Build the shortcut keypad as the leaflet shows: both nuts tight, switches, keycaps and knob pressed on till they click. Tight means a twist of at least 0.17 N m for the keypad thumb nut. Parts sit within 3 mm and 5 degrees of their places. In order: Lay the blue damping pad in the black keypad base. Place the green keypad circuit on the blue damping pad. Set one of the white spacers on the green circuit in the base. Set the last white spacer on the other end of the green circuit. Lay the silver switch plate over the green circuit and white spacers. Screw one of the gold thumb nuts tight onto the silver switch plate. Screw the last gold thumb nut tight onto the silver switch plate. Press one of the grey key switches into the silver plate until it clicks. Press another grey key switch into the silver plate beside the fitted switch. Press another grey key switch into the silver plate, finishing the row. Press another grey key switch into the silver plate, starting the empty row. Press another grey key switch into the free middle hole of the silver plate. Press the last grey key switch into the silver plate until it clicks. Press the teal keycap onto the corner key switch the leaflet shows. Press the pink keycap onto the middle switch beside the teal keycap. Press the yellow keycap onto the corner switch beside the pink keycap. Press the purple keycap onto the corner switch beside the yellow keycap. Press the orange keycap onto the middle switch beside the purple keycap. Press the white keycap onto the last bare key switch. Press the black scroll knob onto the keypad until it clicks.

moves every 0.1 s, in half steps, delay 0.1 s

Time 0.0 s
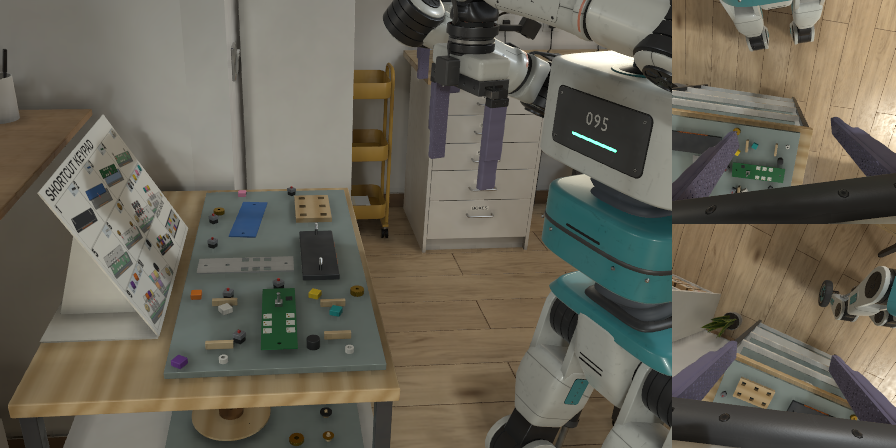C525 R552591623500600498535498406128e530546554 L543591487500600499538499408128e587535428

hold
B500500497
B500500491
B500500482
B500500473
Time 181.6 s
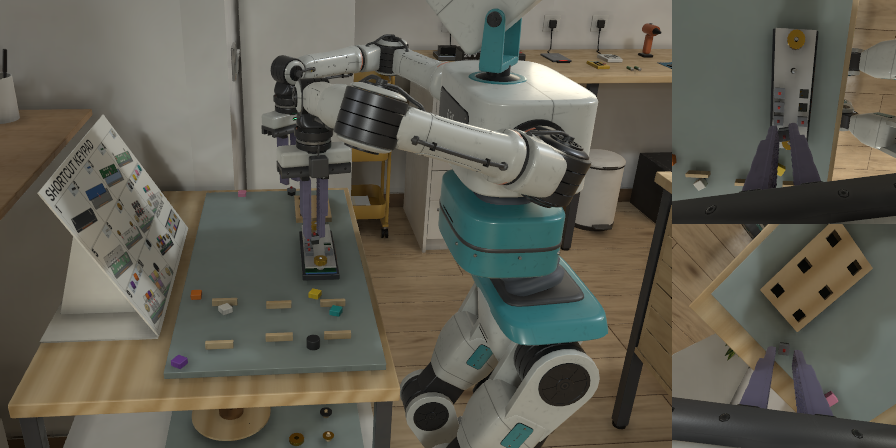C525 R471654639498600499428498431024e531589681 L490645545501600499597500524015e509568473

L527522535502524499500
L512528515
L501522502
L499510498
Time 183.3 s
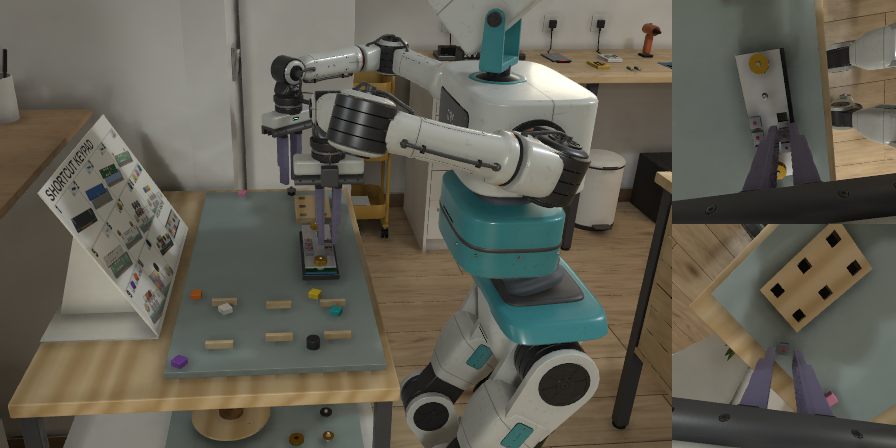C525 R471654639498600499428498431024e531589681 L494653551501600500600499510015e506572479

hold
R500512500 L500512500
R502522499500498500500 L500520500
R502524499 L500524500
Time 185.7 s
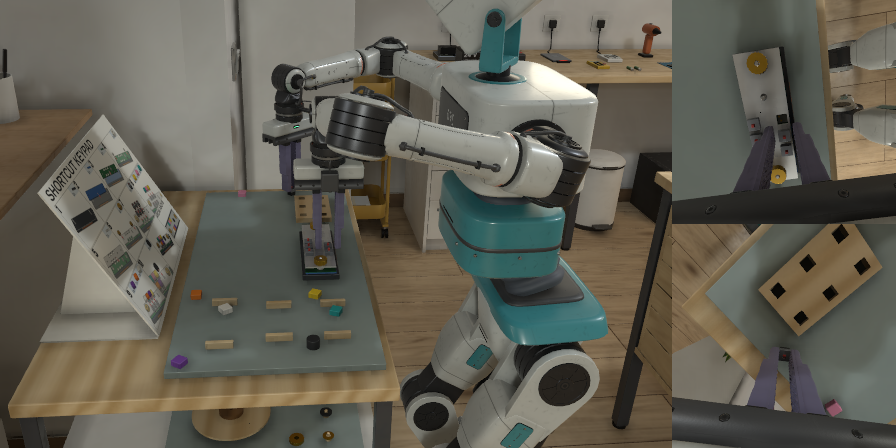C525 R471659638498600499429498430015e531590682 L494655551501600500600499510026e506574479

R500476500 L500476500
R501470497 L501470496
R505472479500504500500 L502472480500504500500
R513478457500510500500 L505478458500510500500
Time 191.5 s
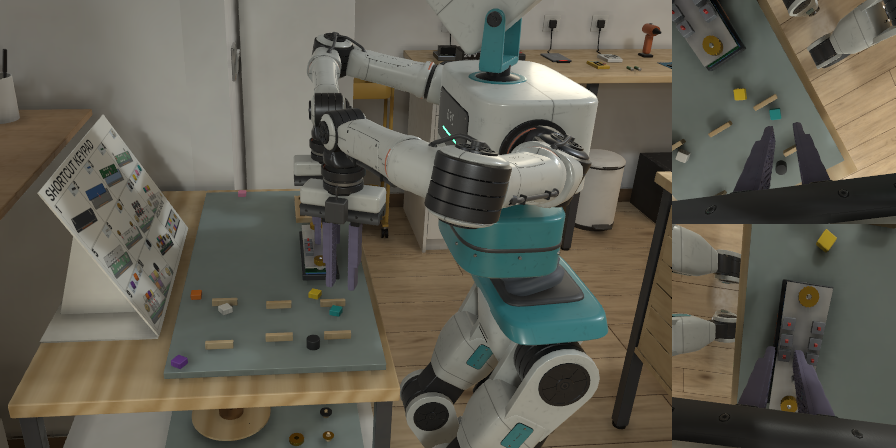C525 R495655557498600501400498494026e495579631 L501646498501600500596499472026e535576432

R499486498 L500502500
R500478500 L498512505
R497472503 L494524508
R488476519 L491540511
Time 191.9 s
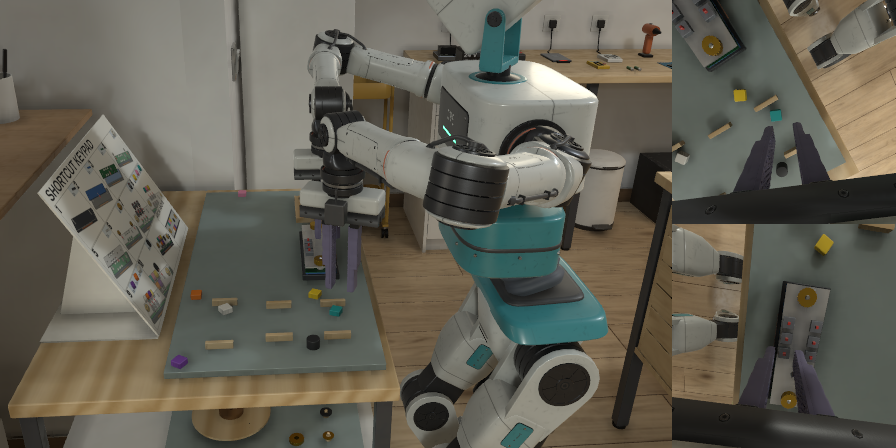C525 R495651557498600501400498493026e495578631 L500648499501600500596499472026e534577433

R475484538 L488548515
R458496563500502500500 L492540513
R445504585 L496526508
R438508596500502500500
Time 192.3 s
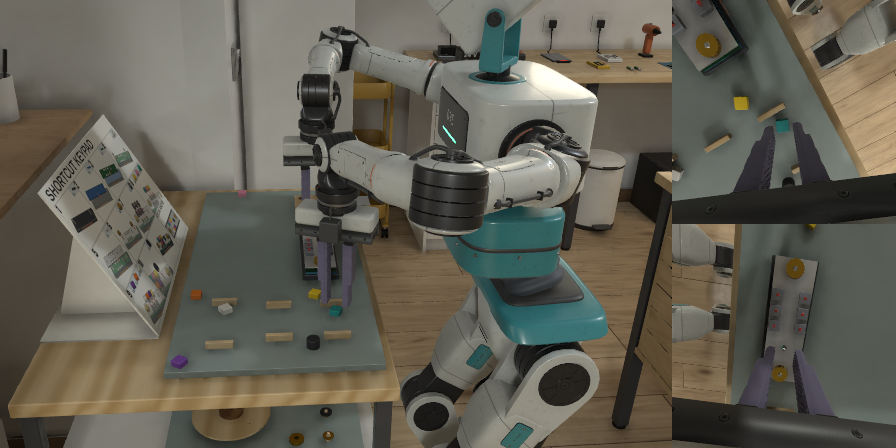C525 R487648568498600500400498494026e497577640 L498657502501600499596499472026e530580435

R435510599e532512567 L498502501
R433510599502502499500e533506558
R433508599
R433508599503504501500
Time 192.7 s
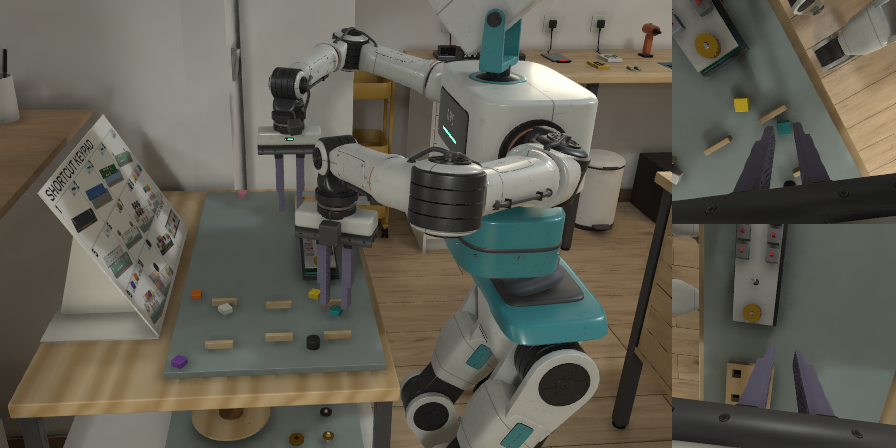C525 R473650590498600500400498496026e505580655 L498658502501600500596499472026e530581435

R433508601
R433508601500502500500
R435510599500502500500
R435512599
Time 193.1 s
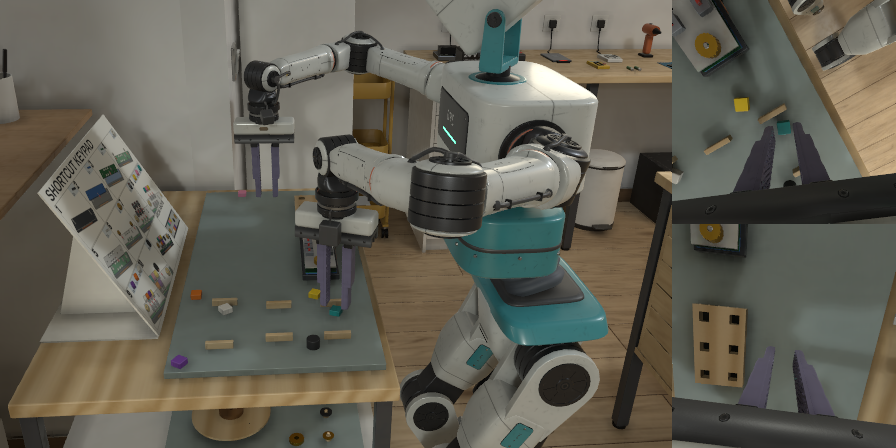C525 R458652612499600500400499498026e510584664 L498658502501600500596499472026e530581435

R436512596503502501500
R444514583503504501500
R455518564
R471520540
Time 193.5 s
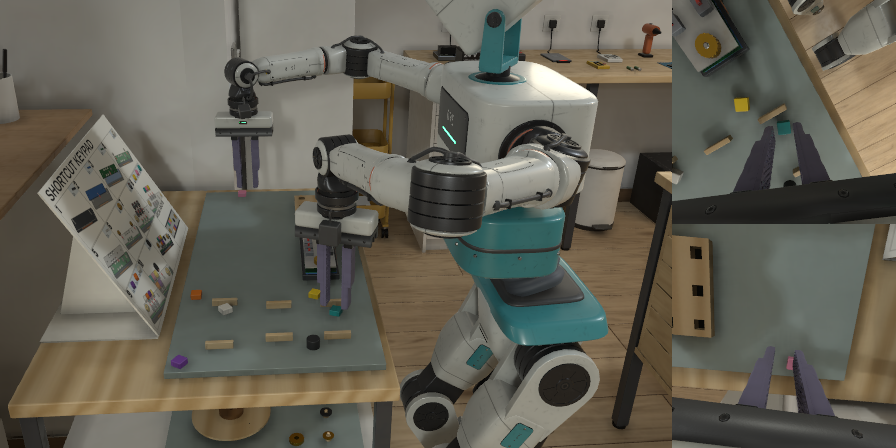C525 R445655632499600501400499500026e511587665 L498658502501600500596499472026e530581435

R484516520
R493510509
R497504503501500502500e503494501
Le501490502
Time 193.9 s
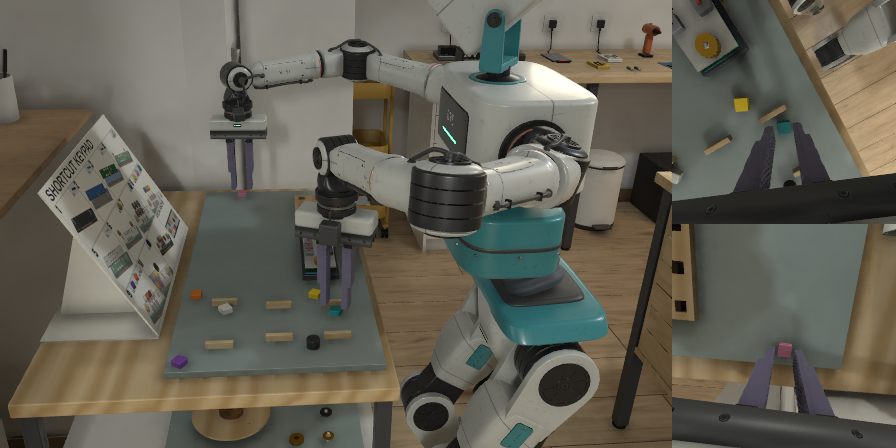C525 R442658636499600501400499500026e510589664 L498658502501600500596499472026e530581435

hold
hold
L500512500
L501524502500498500500
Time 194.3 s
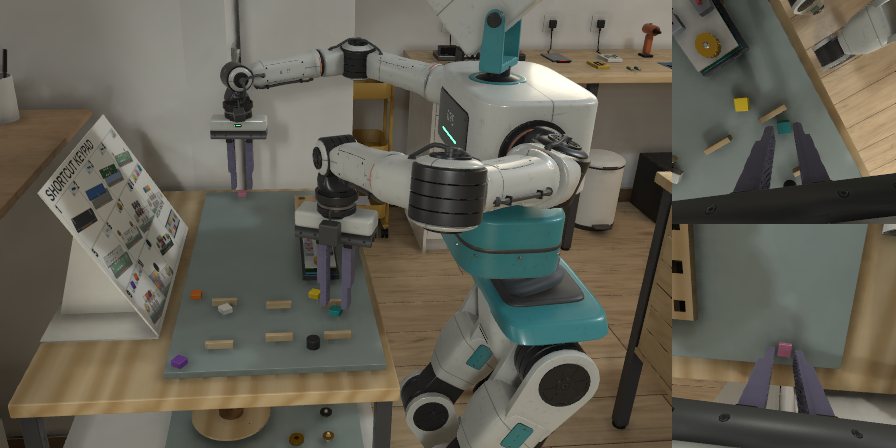C525 R442658636498600501400498500026e510588664 L498658502501600500596499472026e530580435

L501524502
L500518500
L500510500
hold
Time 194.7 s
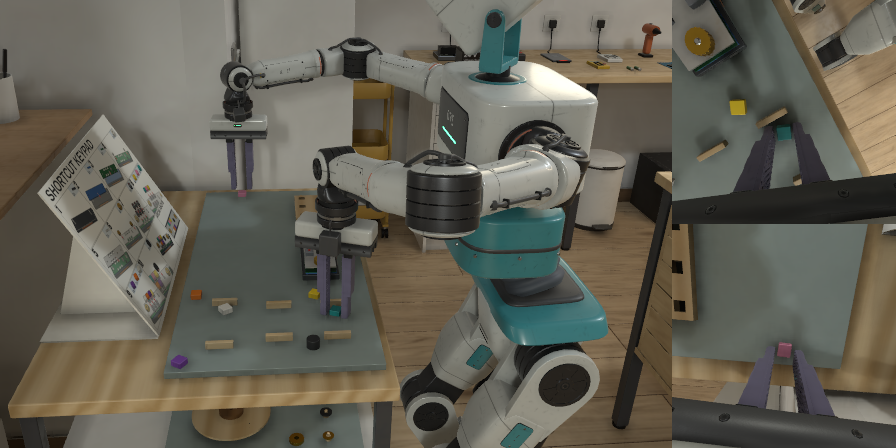C525 R442658636498600501400498500026e510588664 L498663502501600499596499473026e529582436

hold
L500502500500500500495
hold
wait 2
L500502500500500500495
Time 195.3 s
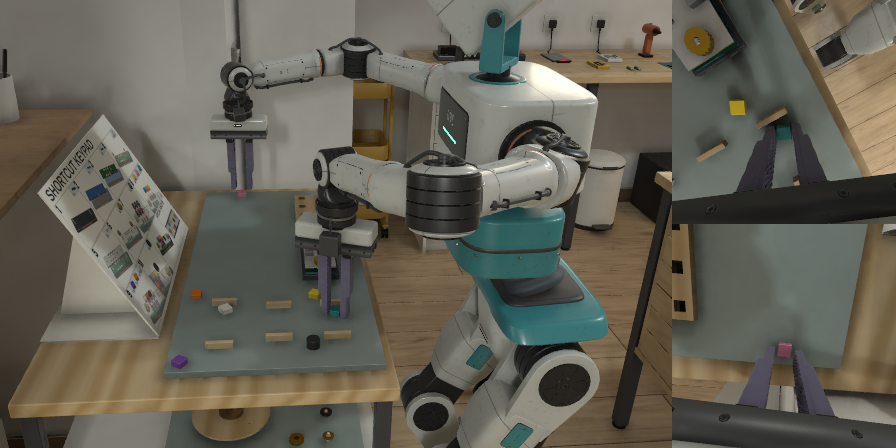C525 R442658636498600501400498500026e510588664 L498663502500600499596499473021e529582436

hold
L500502500500500500495
hold
L500498500
L500490500
L500480500
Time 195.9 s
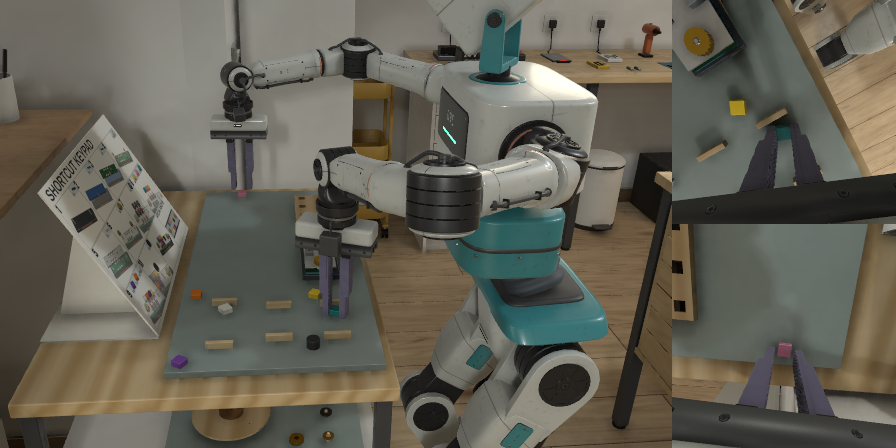C525 R442658636498600501400498500026e510588664 L498663502500600499596499473018e529582436

L500470500
L497466510500498500500
L489470529500492500500
L480474558499484498500
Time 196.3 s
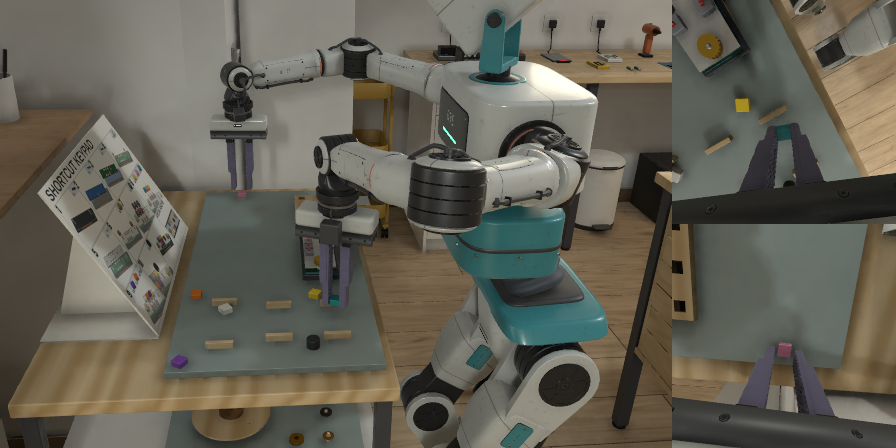C525 R442658636498600501400498500026e510588664 L498657503500600500596500473018e529580436

L471474588500478500500
L465474607500474500500e433470595
L463476614501472502500
L467482607503472501500
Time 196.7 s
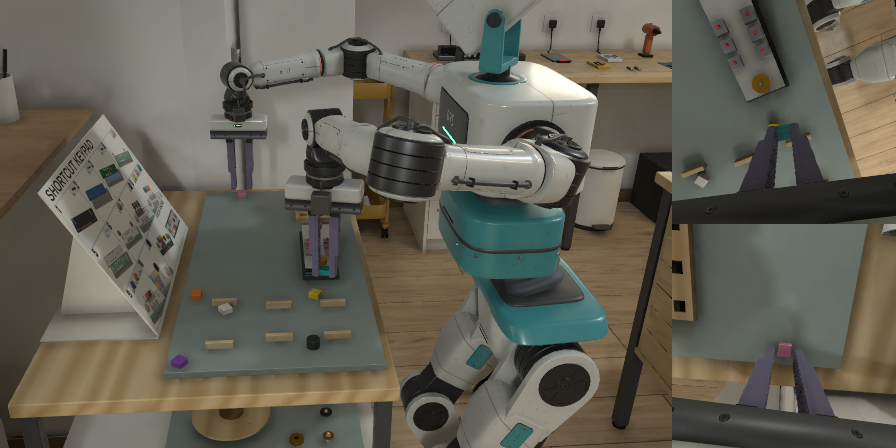C525 R442658636498600501400498500026e510587664 L492651521501600499599499489018e517575452

L472490590503476501500
L479498567503482501500
L487508541501488502500
L492510520
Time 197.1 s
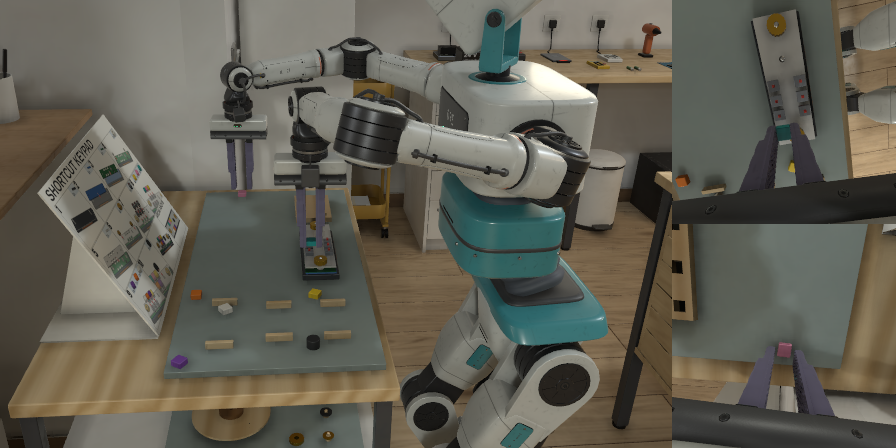C525 R442658636498600501400498500026e510587664 L486648541501600499600499507018e508573471

L496506508
hold
hold
L501506497
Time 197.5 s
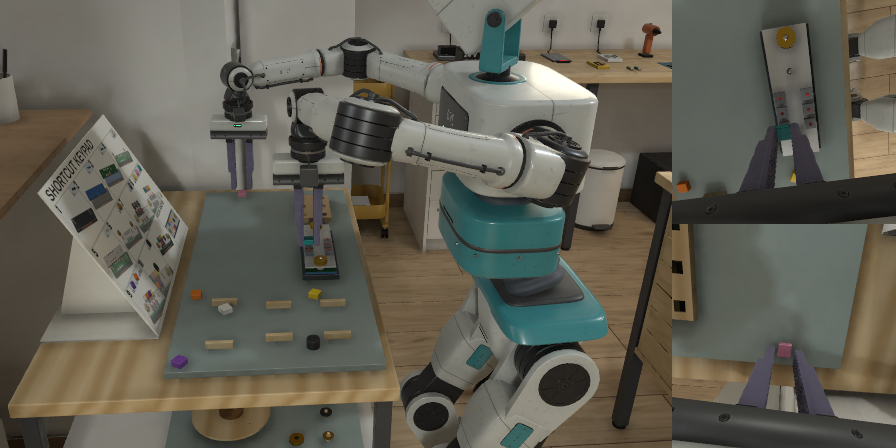C525 R442658636498600501400498500026e510587664 L485650544501600499600499509018e507573473

L501512497
L502514499500498500500
L500512500
L502506499
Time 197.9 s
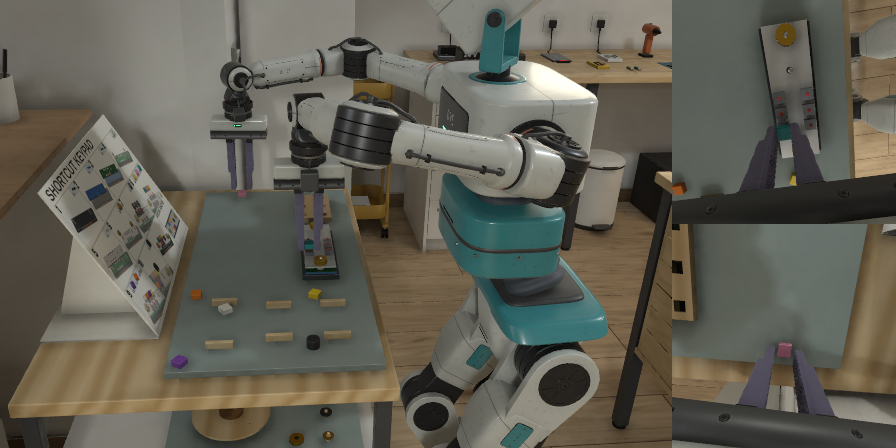C525 R442658636498600501400498500026e510587664 L486652543501600499599499510018e507574473

L502502499
L500502500
L498502501
hold
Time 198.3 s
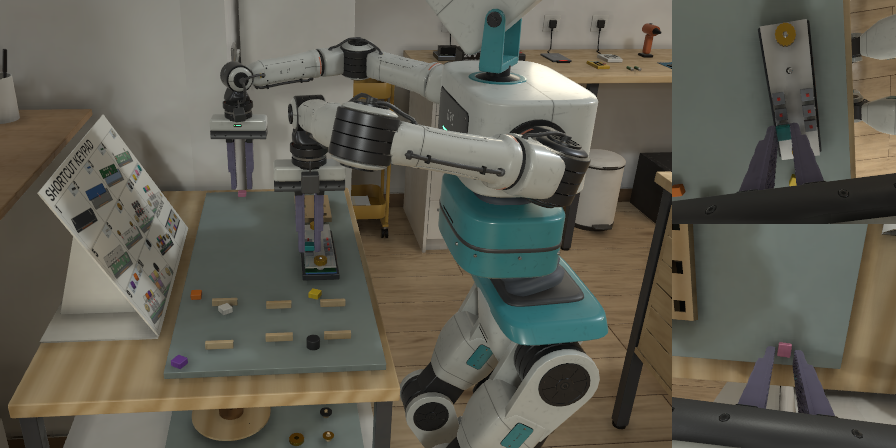C525 R442658636498600501400498500026e510587664 L486653543501600499599499510018e507575473

L497500499
L501500497
L503500497
L504500499
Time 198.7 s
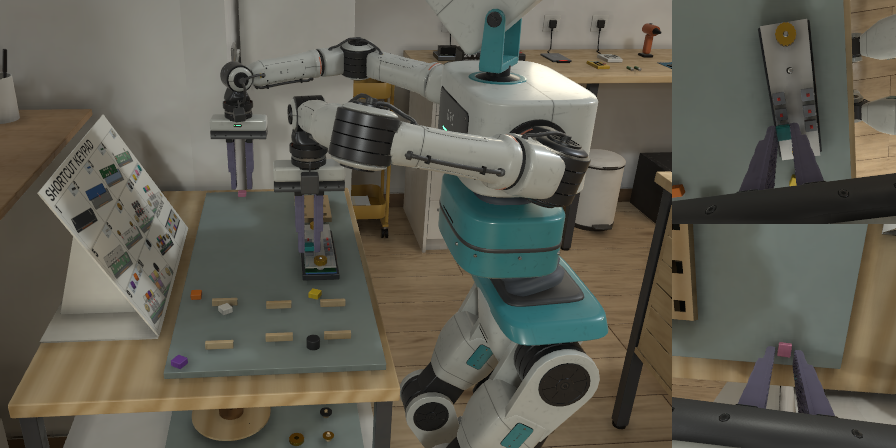C525 R442658636498600501400498500026e510587664 L486653543500600500599500510018e507575473

L503500501
L501502502
L500504500
hold
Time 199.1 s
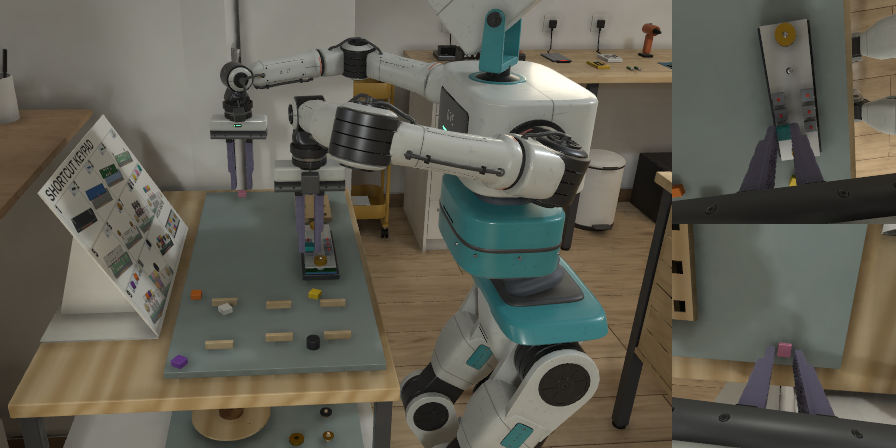C525 R442658636498600501400498500026e510587664 L486653543500600499599500510018e507575473

hold
R499512498 L499510498
R501524497 L499516498
R500524500 L499518498
R498518501
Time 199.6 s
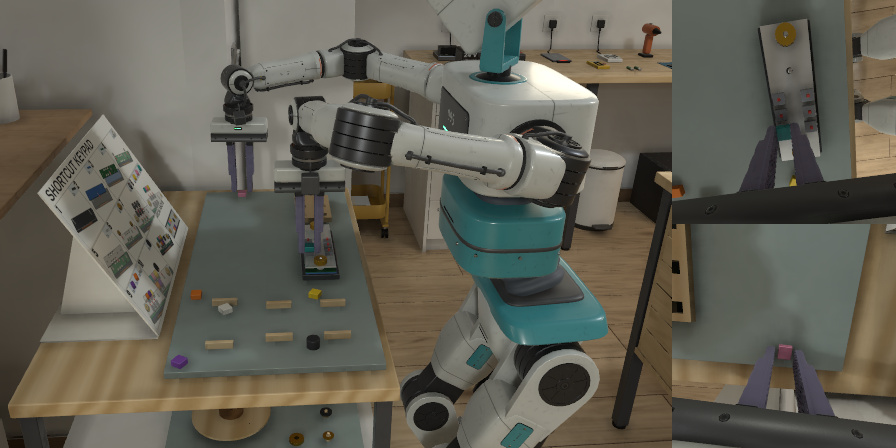C525 R442660636498600501400498500026e510588664 L486653543500600500599500510018e507575473

R498510501
hold
L501510497
L501504497
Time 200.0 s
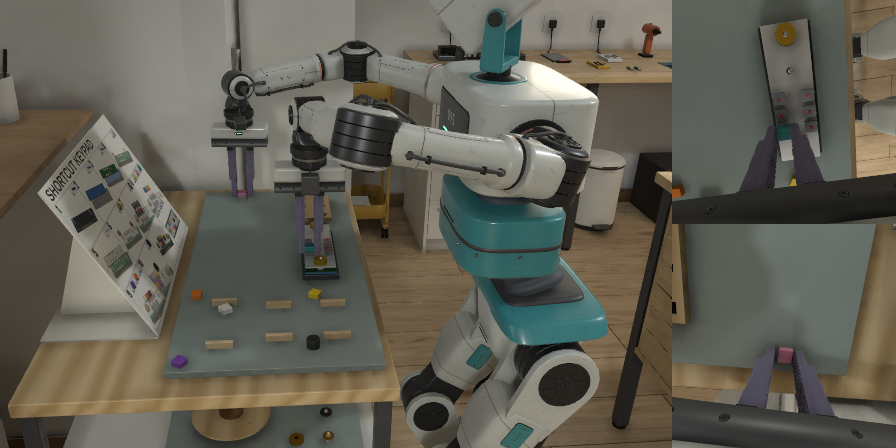C525 R442663636498600501400498500026e510589664 L486653543500600500599500510018e507575473

hold
hold
R500502500500500500495 L499502498500502500515
L499502498500502500508
hold
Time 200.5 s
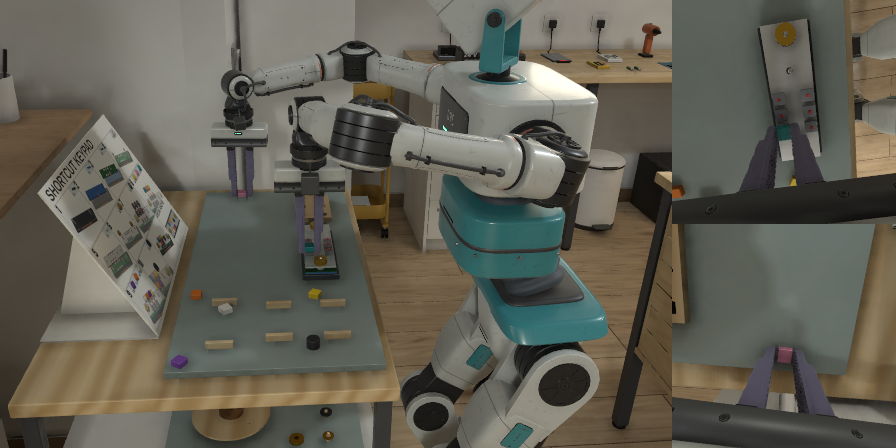C525 R442663636498600501400498500026e510589664 L486653543500600500600500510018e507575473

hold
R500502500500500500495
hold
R500502500500500500495
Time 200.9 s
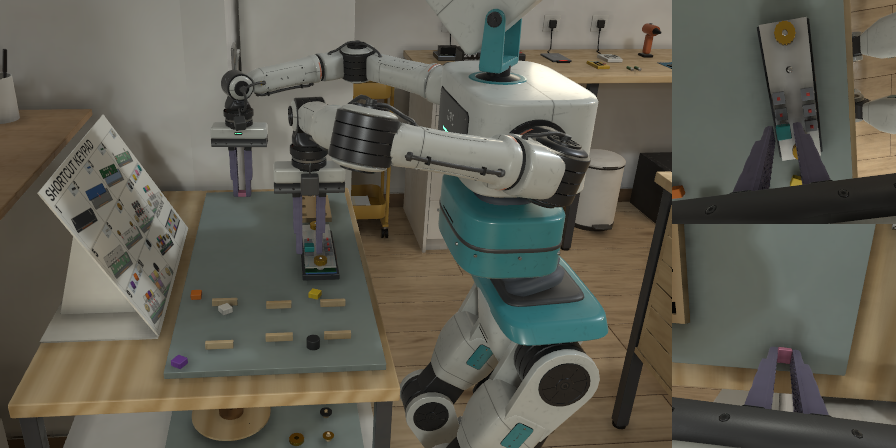C525 R442663636498600501400498500018e510589664 L486653543500600500600500509026e507575473

hold
R500500500 L501496502
R500496500 L500490500
R500488500 L500480500
R500480500 L500470500
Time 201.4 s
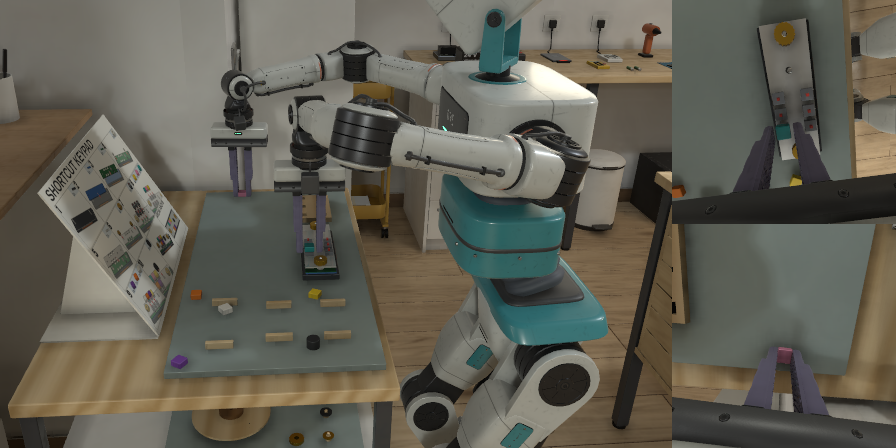C525 R442662636498600501400498500018e510589665 L486653543500600499600500509026e507575473

R505478490 L495470491
R514480472 L485480474499504498500
R526480447500498500500 L470492451499510498500
R540480419 L456502426500516500500
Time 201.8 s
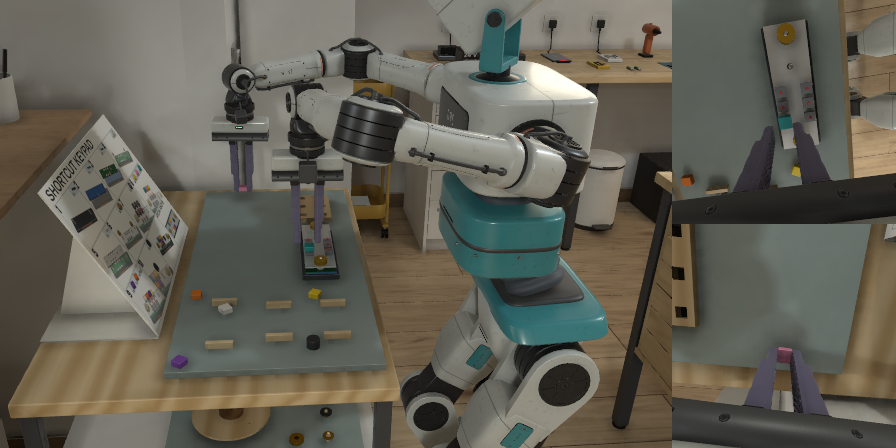C525 R444658633498600501400498500018e510588665 L484647541501600499600499508026e508573471

R550480400499498498500 L445506409500520500500e521510444
R554484393499498498500 L443510401500520500500
R554486393499498498500e479484471 L440510400500520500500
R555486394499498498500e477478465 L440512400500522500500
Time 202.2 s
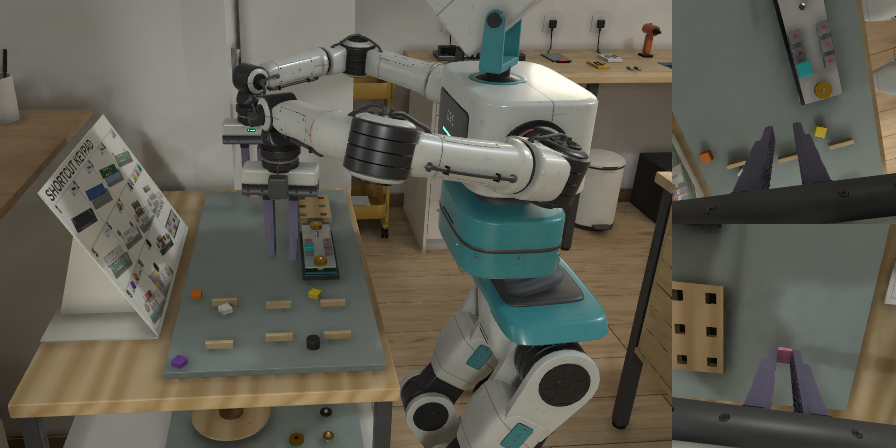C525 R454654613497600501400497498018e509585662 L473648522501600500600499494026e512576459

R556486394497496499500 L440512400498522501500
R556486394 L442514399498520501500
R555486394499498498500 L440512400499520503500
R555486394 L440512400499522503500
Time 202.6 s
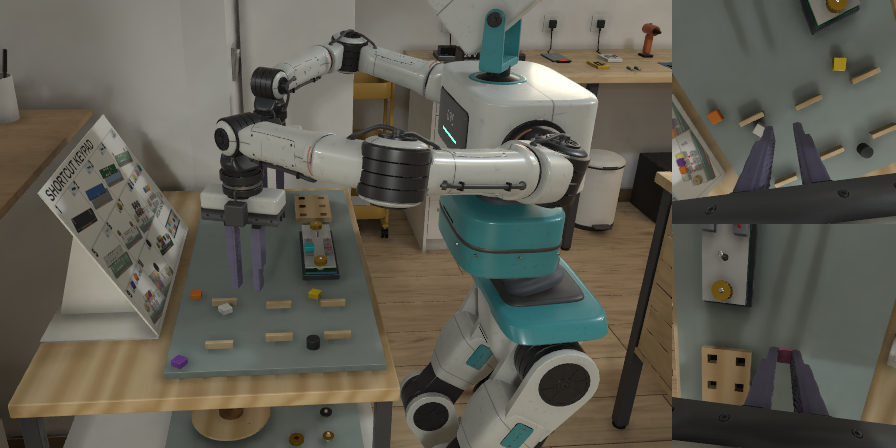C525 R466651589498600501400498496018e503581654 L459650500501600500598499478026e516580451

R555486394500498500500 L441512402498522501500
R555488394498498501500 L441514404498520501500
R550492400497498499500 L445516413498520501500
R543500415497498499500e485488431 L451518426499518503500
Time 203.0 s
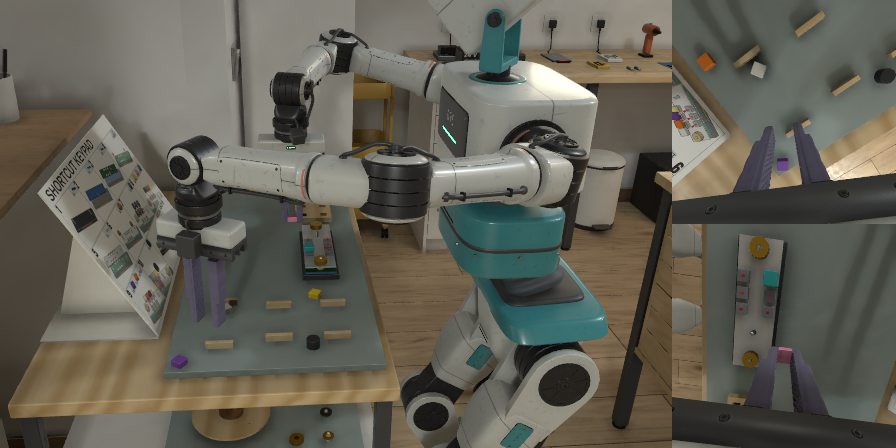C525 R478648566498600501400498495018e496578637 L446653477501600500593499463026e515584450

R530508439498498501500 L465518449499512503500
R518514466 L479518471499506503500
R507514485 L490512489
L495506498498502501500
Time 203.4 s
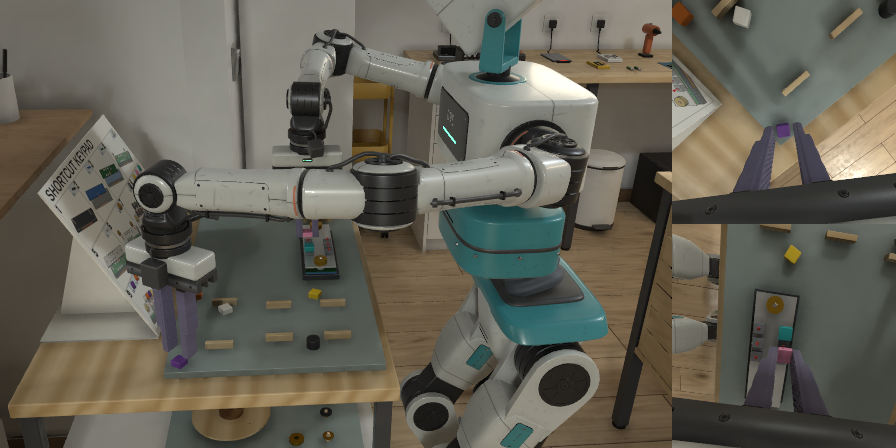C525 R485649552498600501400498494018e494577626 L439657465501600500589499454026e512588454

hold
hold
hold
hold
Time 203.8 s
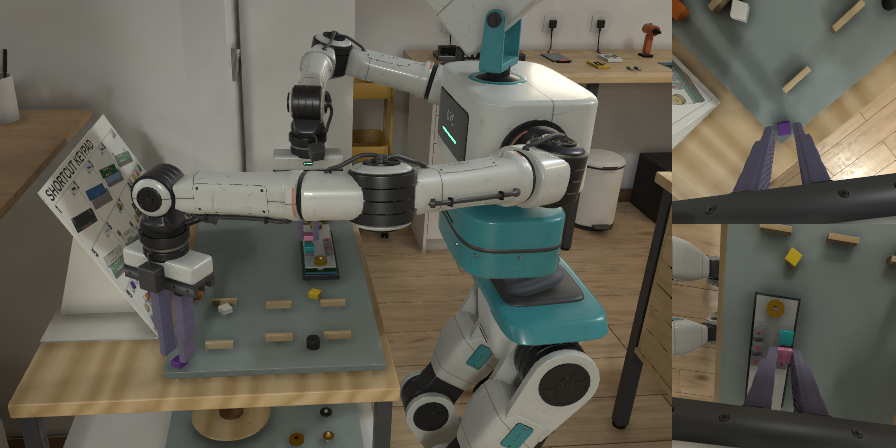C525 R485650551498600501400498494018e494578625 L438658465501600499588499453026e512589455

R500506500
R500512500
R502514499
R502510499
R500506500
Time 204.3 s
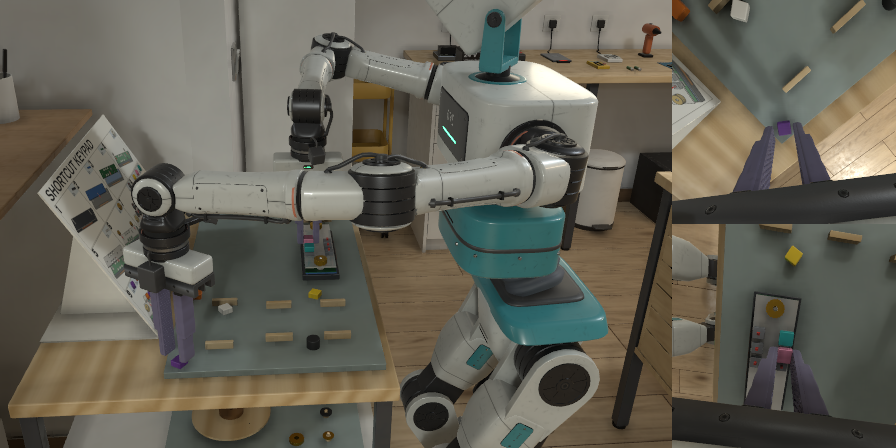C525 R485652551498600501400498494018e493579625 L438658465501600499589499453026e512589455

hold
hold
R501500497
R502500499
R503500501
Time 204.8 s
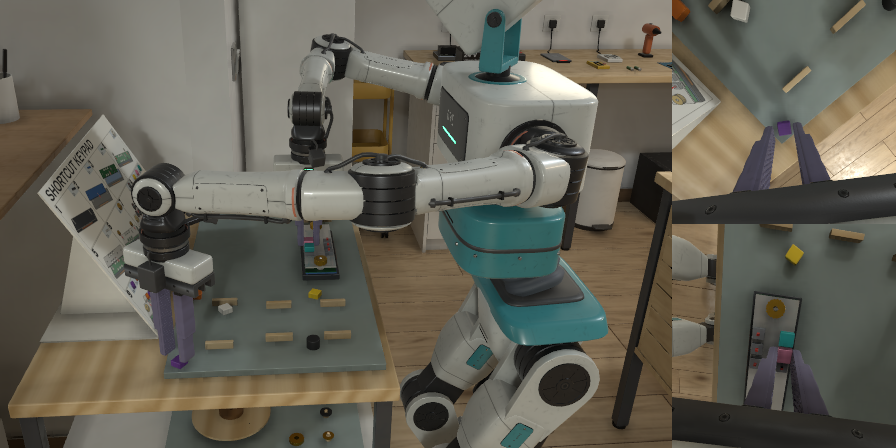C525 R486653551498600501400498494018e493579625 L438658465501600499589499454026e512589455

R501500502
R497500503
R497500499
R499500496
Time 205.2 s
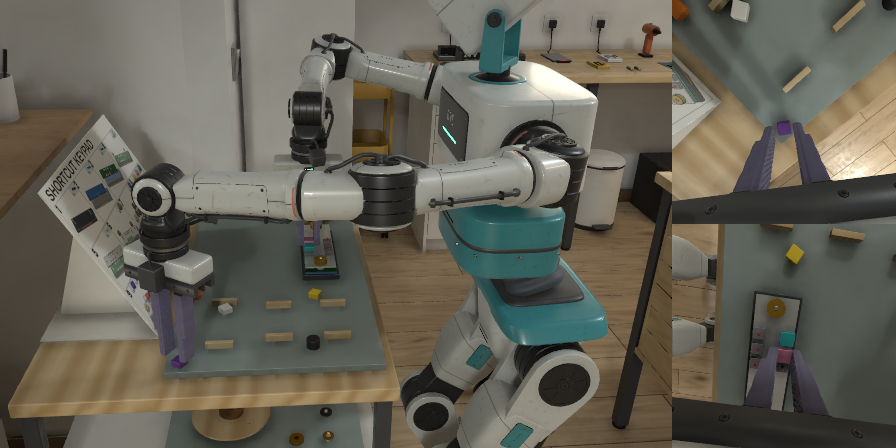C525 R486653551498600500400498494018e493579626 L438658465501600499589499454026e512589455

R499502498
R500504500
hold
hold
